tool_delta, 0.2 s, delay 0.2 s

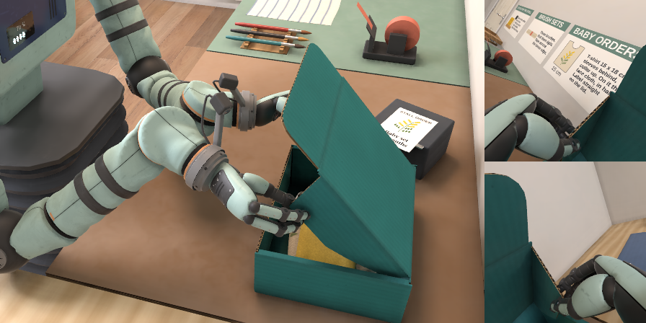R 70 486 497, 93 37 5, 6 -1 -100, 3, tips 13 33 105, 19 51 106, 3 47 105. L 132 487 699, 79 8 -61, -62 0 -79, 1, tips 13 -32 104, 18 -46 105, 3 -45 106. Base. Camera 642, 0 63 78, 100 0 0

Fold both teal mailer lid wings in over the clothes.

R500499487503497497520t500488499i500512498m500512499 L498502502499499500499t501493498i500505498m500505498 B500500500
